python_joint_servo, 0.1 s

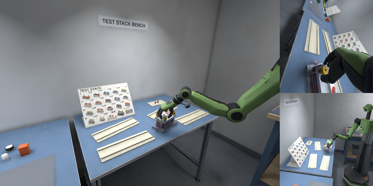R joints 27 1 86 -73 -25, 634 -184 117, 9 -27 -96, 95 32 0, 36, tips 15 21 124, 24 72 126, 7 72 125, -10 40 66. Torso joints 790. Base. Camera 539 613 559, 32 -89 -32, -94 -34 1
arm.servo_j([0.469, 0.024, 1.508, -1.279, -0.430])
arm.gripper.move(0.036)
arm.move_thumb(0.015, 0.021, 0.124)
arm.move_index(0.024, 0.072, 0.126)
arm.move_middle(0.007, 0.072, 0.125)
arm.move_ring(-0.010, 0.040, 0.066)
torso.move(0.790)
base.move(0.000, 0.000, 0.000)

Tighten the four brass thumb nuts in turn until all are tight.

arm.servo_j([0.461, 0.022, 1.496, -1.257, -0.427])
arm.gripper.move(0.035)
arm.move_thumb(0.014, 0.021, 0.124)
arm.move_index(0.025, 0.072, 0.125)
arm.move_middle(0.006, 0.072, 0.126)
arm.move_ring(-0.010, 0.041, 0.066)
